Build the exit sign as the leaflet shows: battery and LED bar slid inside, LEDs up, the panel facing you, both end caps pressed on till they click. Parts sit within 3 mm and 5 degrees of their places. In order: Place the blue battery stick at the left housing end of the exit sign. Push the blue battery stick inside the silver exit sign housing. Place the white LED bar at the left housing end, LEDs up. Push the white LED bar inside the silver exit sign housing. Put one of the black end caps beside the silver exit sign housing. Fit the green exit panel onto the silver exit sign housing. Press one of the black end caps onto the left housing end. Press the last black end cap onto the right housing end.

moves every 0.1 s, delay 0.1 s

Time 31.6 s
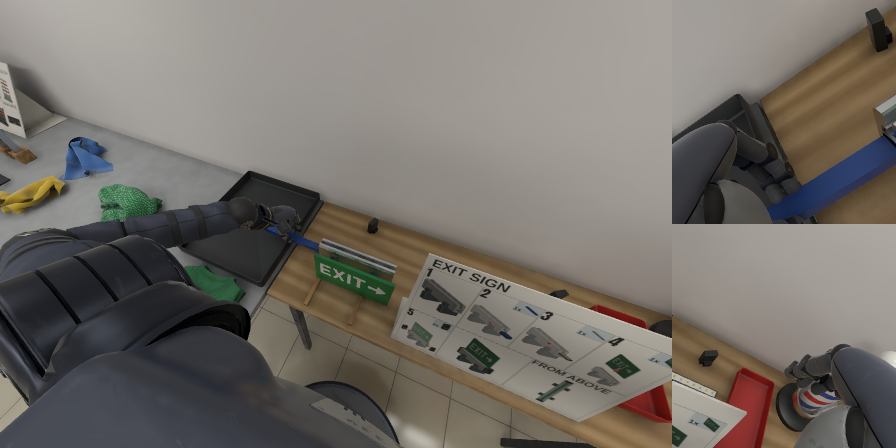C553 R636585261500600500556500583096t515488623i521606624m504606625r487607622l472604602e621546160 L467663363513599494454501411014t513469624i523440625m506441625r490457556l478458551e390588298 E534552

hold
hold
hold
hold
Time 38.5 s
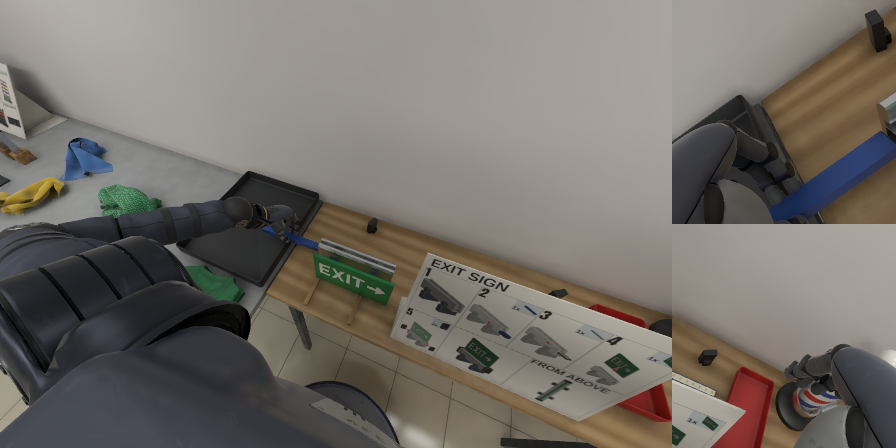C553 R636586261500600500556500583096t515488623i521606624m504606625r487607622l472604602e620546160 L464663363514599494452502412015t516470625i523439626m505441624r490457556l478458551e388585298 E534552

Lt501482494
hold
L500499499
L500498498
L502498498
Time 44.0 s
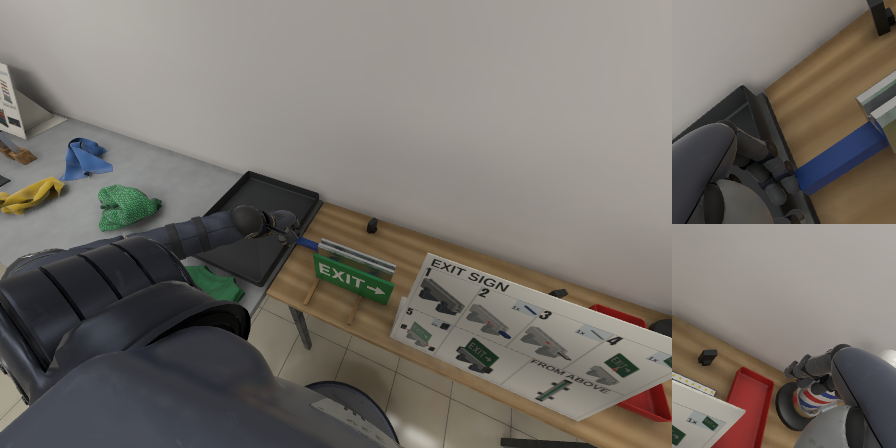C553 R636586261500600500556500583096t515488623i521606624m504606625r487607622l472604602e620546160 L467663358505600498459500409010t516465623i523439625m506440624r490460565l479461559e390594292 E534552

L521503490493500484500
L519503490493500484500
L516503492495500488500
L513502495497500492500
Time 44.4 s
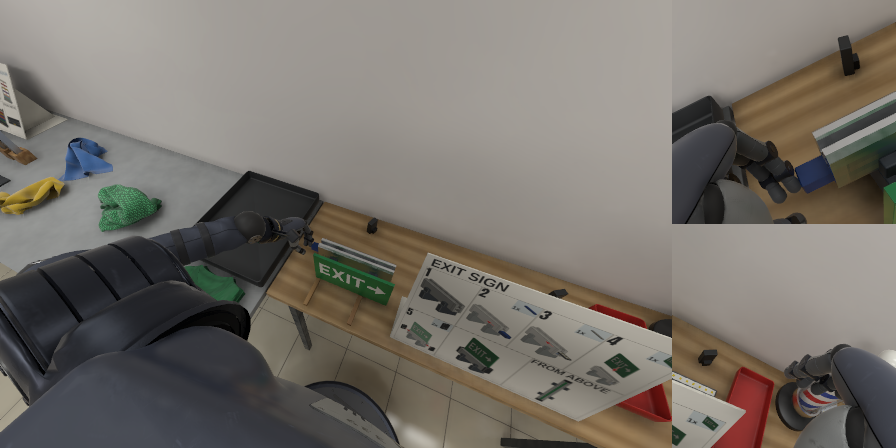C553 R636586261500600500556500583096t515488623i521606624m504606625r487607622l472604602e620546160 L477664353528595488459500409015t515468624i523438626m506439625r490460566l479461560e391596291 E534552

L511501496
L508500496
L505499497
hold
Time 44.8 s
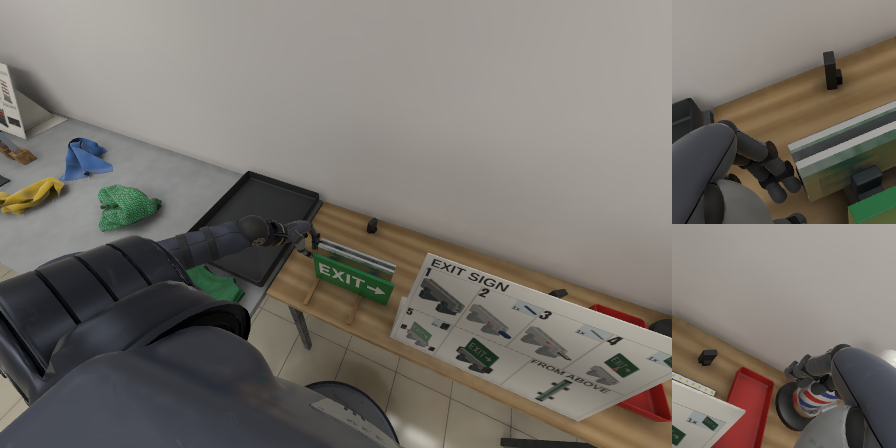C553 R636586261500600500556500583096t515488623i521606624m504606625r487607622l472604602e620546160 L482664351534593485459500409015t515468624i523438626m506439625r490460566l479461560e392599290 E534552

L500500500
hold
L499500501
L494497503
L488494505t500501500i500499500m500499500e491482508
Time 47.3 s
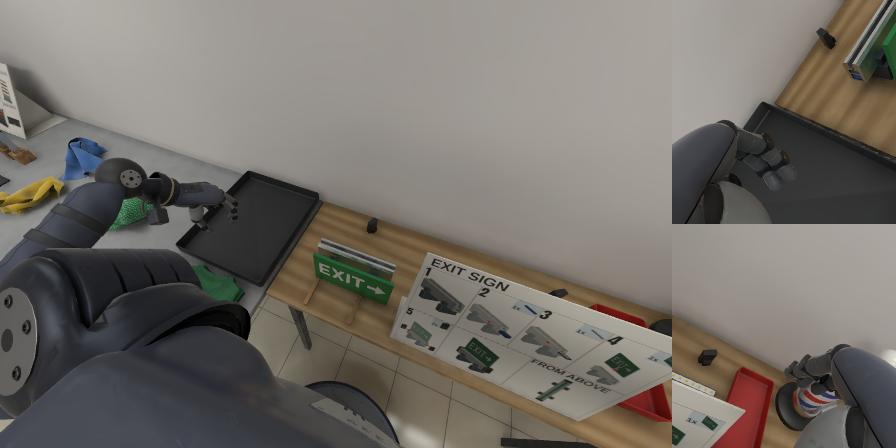C553 R636585261500600500556500583096t515488623i521606624m504606625r487607622l472604602e620546160 L427629348500600500422500437040t515481624i524426626m507426625r490460566l479461560e382590261 E534552

R500498500 L500498500
R500492500e500492500 L500492500e500492500
R500485500e500485500 L500485500e501484500
R500479500e500478500 L500479500e500479500
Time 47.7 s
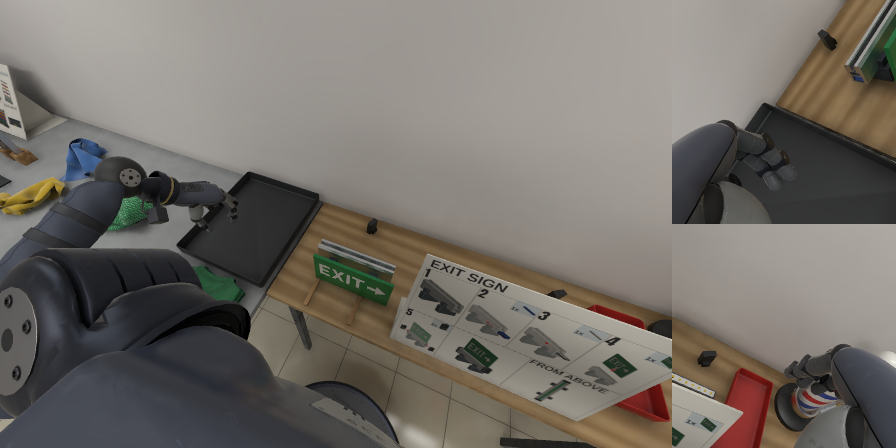C553 R636585261500600500556500583096t515488623i521606624m504606625r487607622l472604602e620545160 L427628348500600500422500437040t515481624i524426626m507426625r490460566l479461560e382589261 E534552

R500474500e499474500 L500475500e499479501
R500477500e500478500 L500478500e500481501
R500481500e500481500 L500480500e500481500
R500482500e500481500 L500481500e500481500
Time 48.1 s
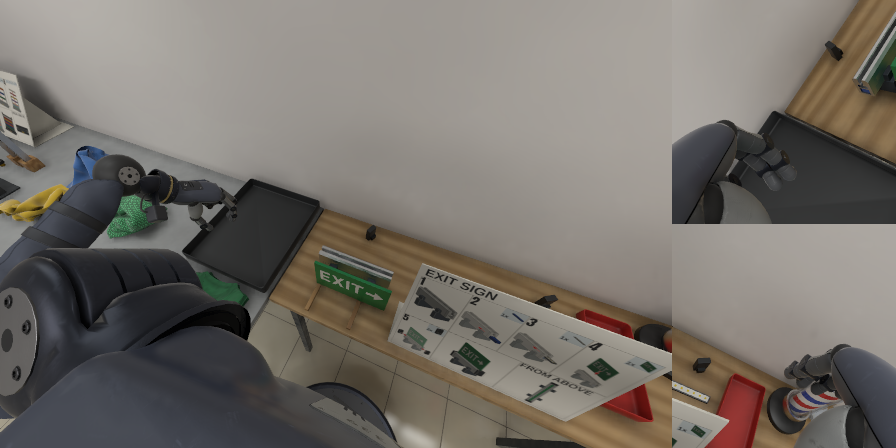C553 R636584261500600500556500583096t515488623i521606624m504606625r487607622l472604602e620545160 L427627348500600500422500437040t515481624i524426626m507426625r490460566l479461560e382590261 E534552

R500481500e500481500 L500481500e500481500
R500481500e500481500 L500481500e500481500
R500482500e500481500 L500482500e500481500
R500484500e500484500 L500484500e500481499
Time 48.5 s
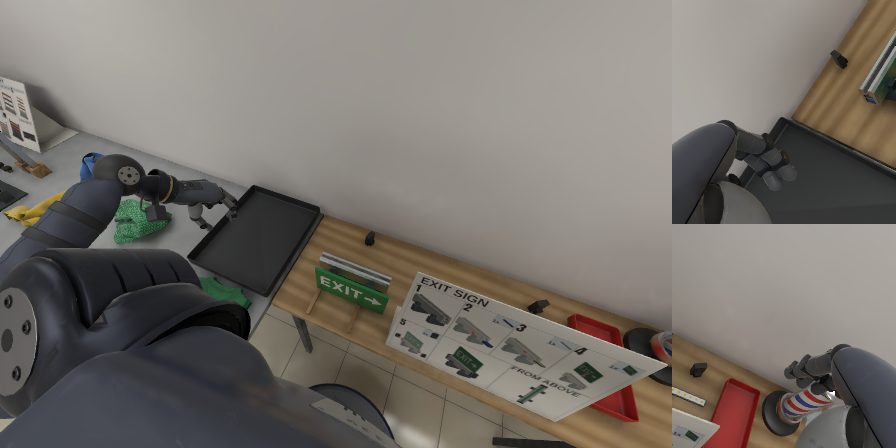C553 R636584261500600500556500583096t515488623i521606624m504606625r487607622l472604602e620545160 L427627349500600500422500437040t515481624i524426626m507426625r490460566l479461560e382590261 E534552

R500490500e501490500 L500490500e501484499
Re500497499
Re500500500 Le500500500
R500499500
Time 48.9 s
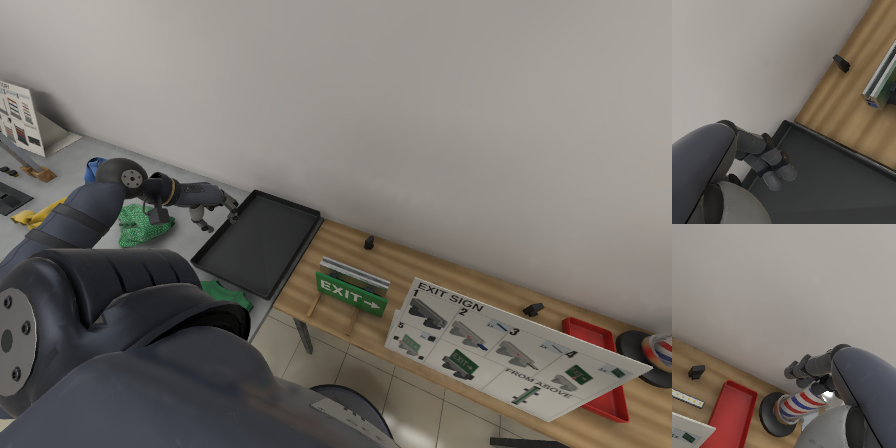C553 R636586261500600500556500583096t515488623i521606624m504606625r487607622l472604602e620546160 L427629349500600500422500437040t515481624i524426626m507426625r490460566l479461560e382590261 E534552

hold
hold
B499500498
B497500490
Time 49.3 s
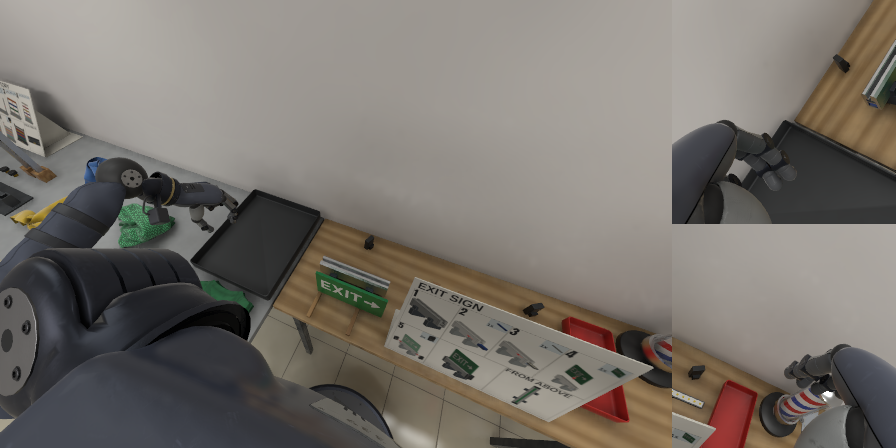C553 R636586261500600500556500583096t515488623i521606624m504606625r487607622l472604602e620546160 L427629348500600500422500437040t515481624i524426626m507426625r490460566l479461560e382590261 E534552

B493500478
R500499498 B490500466
L500499498 B486501456
L501499499 B483501446
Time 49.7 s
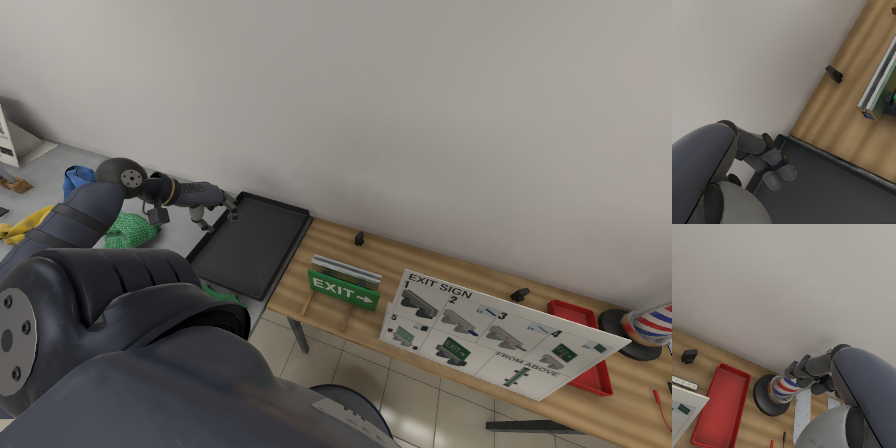C553 R636585261500600500556500583096t515488623i521606624m504606625r487607622l472604602e622546163 L427629348500600500422500437040t515481624i524426626m507426625r490460566l479461560e381590259 E534552

R500500498 B481501439
B480501433
L500500500 B478501428
R500499499 B477502425
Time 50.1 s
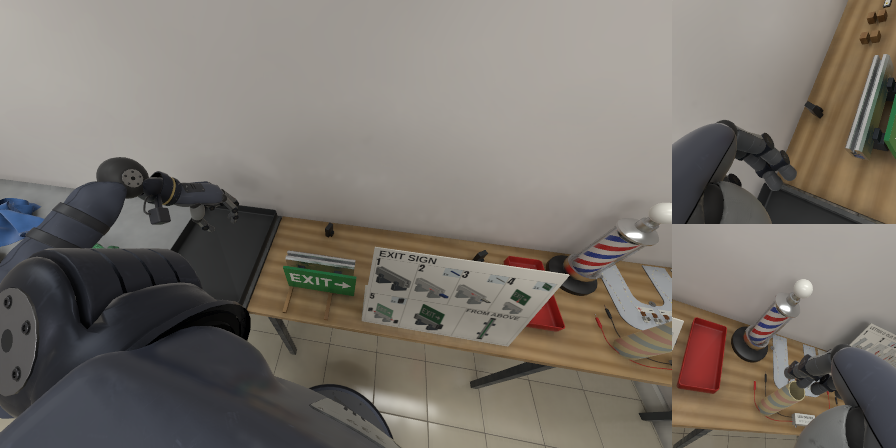C553 R636586261500600500556500583096t515488623i521606624m504606625r487607622l472604602e620548160 L427629349500600500422500437040t515481624i524426626m507426625r490460566l479461560e382590261 E534552

B477502425
B478502428
B479501433
B481501438
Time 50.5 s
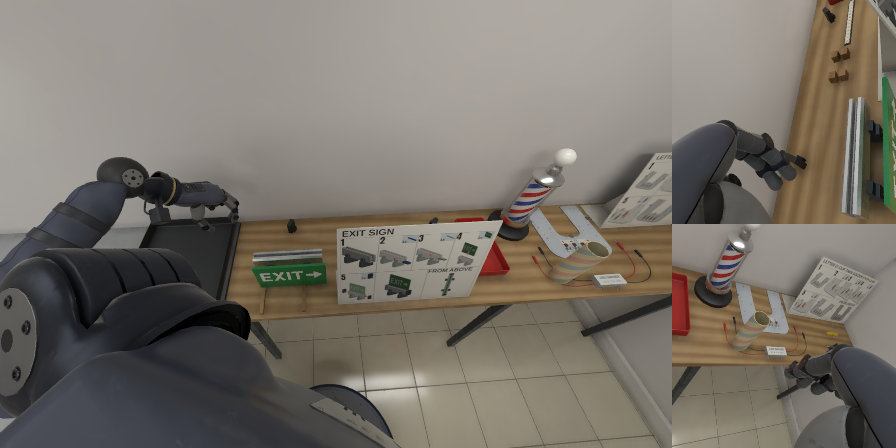C553 R636586260500600500556500583096t515488623i521606624m504606625r487607622l472604602e622550165 L427629349500600500422500437040t515481624i524426626m507426625r490460566l479461560e381590260 E534552

R499500502 B483501445
B486501453
R500500501 B489501464
L499500500 B493501475
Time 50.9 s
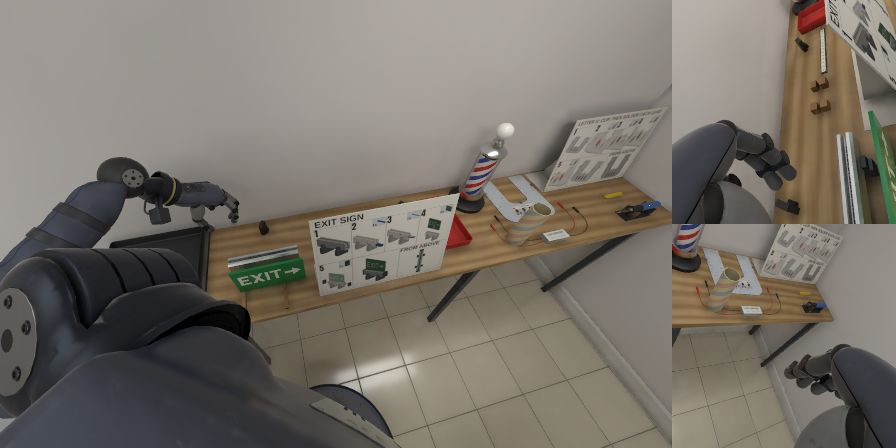C553 R636586261500600500556500583096t515488623i521606624m504606625r487607622l472604602e622549163 L428629349500600500422500437040t515481624i524426626m507426625r490460566l479461560e382590261 E534552

R500500502 B497500488
R499500503 L499501501 B503500492
B514500484
B527500469
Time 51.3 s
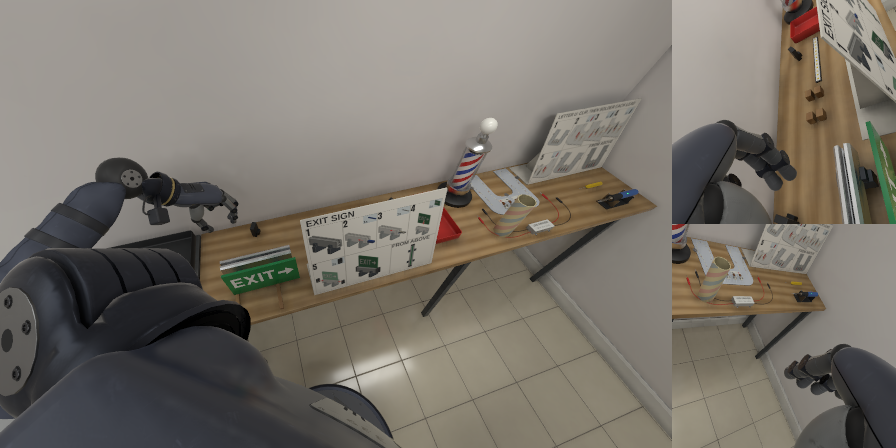C553 R636585261500600500556500583096t515488623i521606624m504606625r487607622l472604602e621546161 L427629349500600500422501437040t515481624i524426626m507426625r490460566l479461560e382590261 E534552

R504502503 L504500504 B539499453
R506503503 B549498440
L505500503 B556497433
R503501500 B560496430
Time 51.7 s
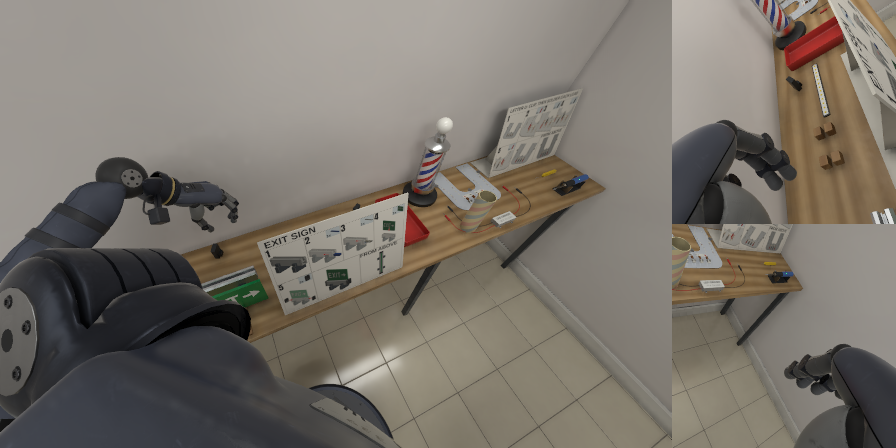C553 R636585261500600500556500583096t515488623i521606624m504606625r487607622l472604602e620547161 L427629349500600500422501437040t515481624i524426626m507426625r490460566l479461560e380590256 E534552

B560496429
B558496432
B553496439
B545497449
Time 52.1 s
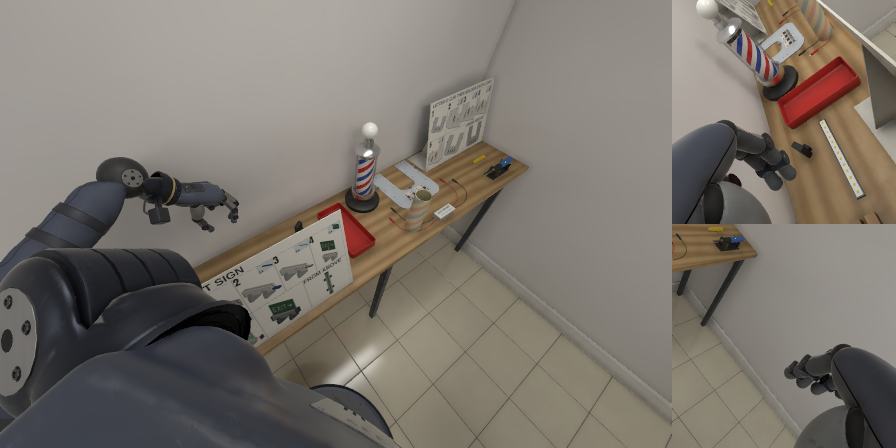C553 R636585260500600500556500583096t515488623i521606624m504606625r487607622l472604602e620549160 L427629348500600500422500437040t515481624i524426626m507426625r490460566l479461560e382590261 E534552

R499500498 B534498462
R498499498 B522498476
L496499496 B509499491
R496497497
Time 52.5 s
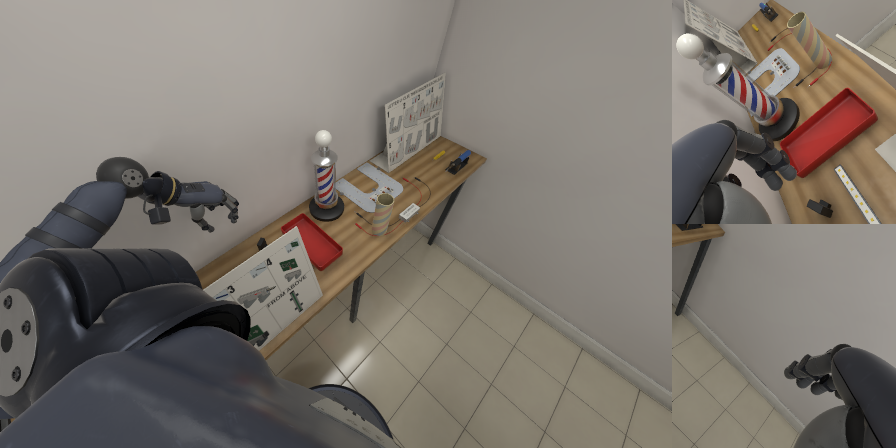C553 R636586260500600499556501583096t515488623i521606624m504606625r487607622l472604602e619547159 L427629348500600500422500437040t515481624i524426626m507426625r490460566l479461560e380589260 E534552

hold
hold
L501500501
hold
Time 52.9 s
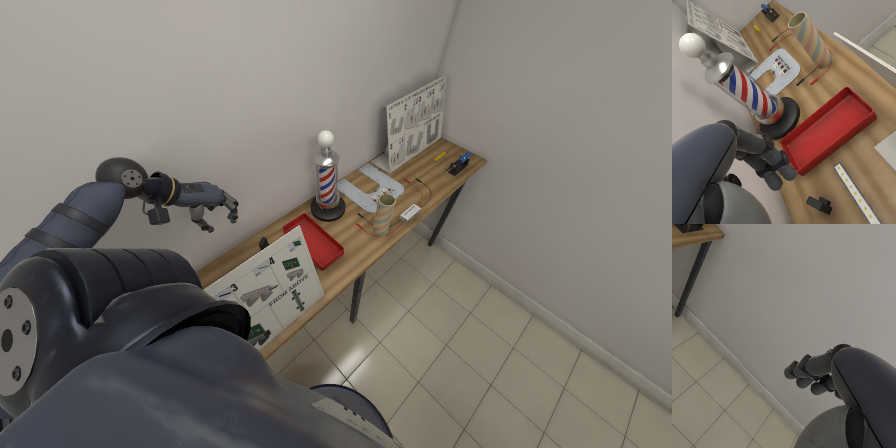C553 R636585261500600500556500583096t515488623i521606624m504606625r487607622l472604602e621546161 L427629349500600500422500437040t515481624i524426626m507426625r490460566l479461560e383590262 E534552

hold
hold
hold
hold
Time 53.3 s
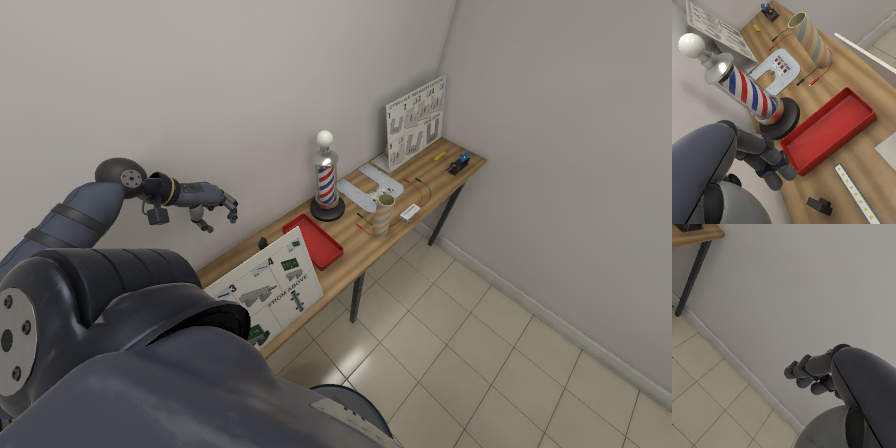C553 R636585261500600500556500583096t515488623i521606624m504606625r487607622l472604602e620546160 L427629348500600500422500437040t515481624i524426626m507426625r490460566l479461560e382590261 E534552

B500500500
Lt500504501i499495501m499504498
Lt500513502i497485502m499517487
Lt500523500i495477500m499529467
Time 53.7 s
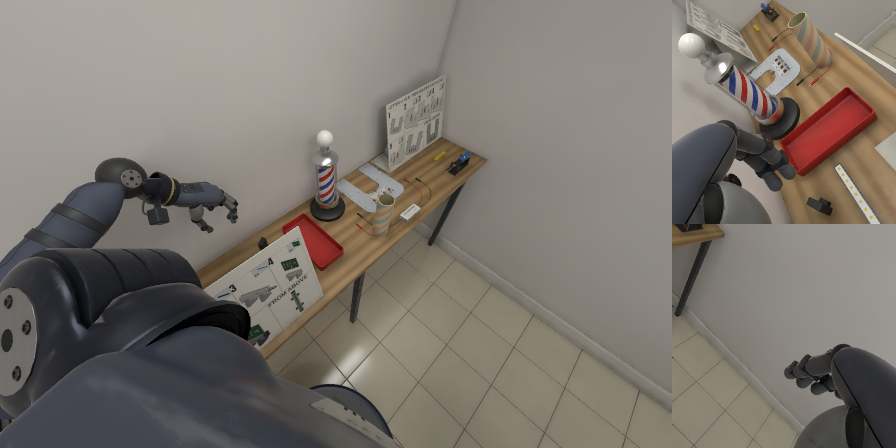C553 R636586261500600500556500583096t515488623i521606624m504606625r487607622l472604602e620546160 L427629348500600500422500437042t515483625i523422626m506429624r490460566l479461560e382590261 E534552

Lt500524498i493479498m500524459
Lt500519497i494484496m501512465
Lm501502485
Li499497499m501501494
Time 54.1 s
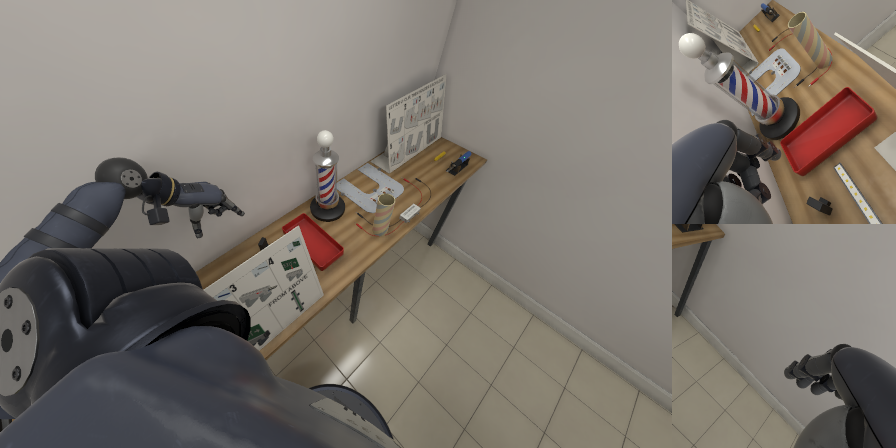C553 R636585261500600500556500583096t515488623i521606624m504606625r487607622l472604602e620546160 L427629348500600500422500437068t515510624i515397625m506457579r490460566l479461560e382590261 E534552

Lm500500497
hold
L500501500500501500500t500499500i501500500
L503505499500504500500i500501500e504508502
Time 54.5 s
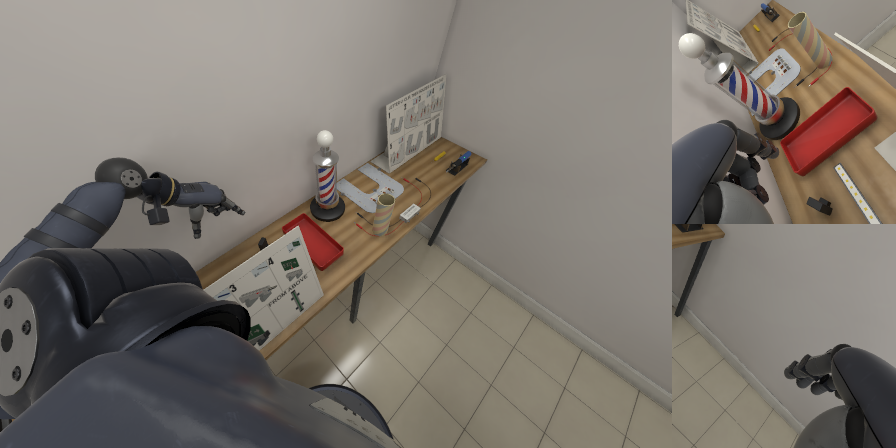C553 R636585261500600500556500583096t515488623i521606624m504606625r487607622l472604602e620546160 L427629348500600500422500437071t515512623i515395624m506457575r490460566l479461560e382590261 E534552

L507510497500509500500t501497501i500503501e508515504
L510517495499515500500t500496501i499503501e506511507
L512524493498521499500t500492501i500508501
L514530492498526499500t500494502i500506502
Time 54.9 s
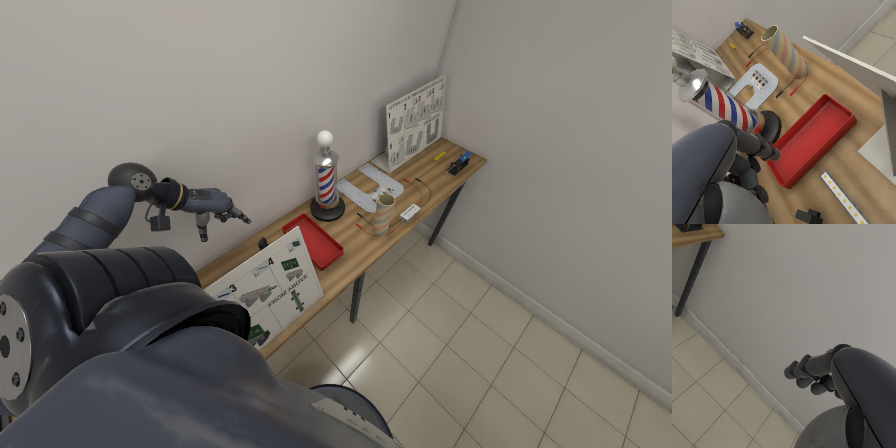C553 R636586261500600500556500583096t515488623i521606624m504606625r487607622l472604602e620546160 L430635347500600499412500452066t515508624i515398625m506457574r490460566l479461560e384594263 E534552

L515534492499529499500t500491502i500509502m500500497r500500498l500500498
L514536495499531500500t500497500i500503500m500500499r499500500l500501500
L512536499498531500500t500493499i500506499m500500501r500500501l500500501
L510536502498531500500r500500501l500500501
